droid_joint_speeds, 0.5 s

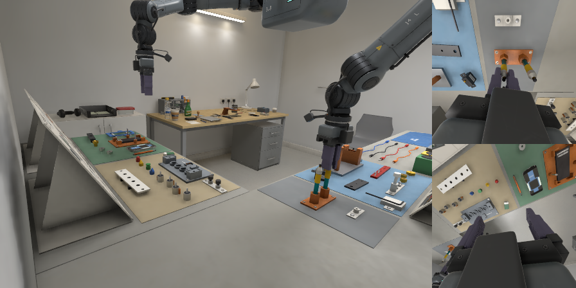R joints 83 19 -108 64 -69 3 137, 577 -161 286, 0 0 -100, 0 -100 0, 94. L joints -13 75 -57 115 -24 -38 -168, 121 368 114, 0 0 -100, 100 8 0, 16. Torso joints 730. Base. Camera 719 844 360, -40 -87 -28, -91 40 4

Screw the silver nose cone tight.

[0.00, 0.00, 0.00, 0.00, 0.00, 0.00, 0.00, 0.00, 0.55, 0.04, -0.65, 0.00, 0.13, 0.03, -0.15, 1.00, 0.002, 0.000, 0.000, 0.000]
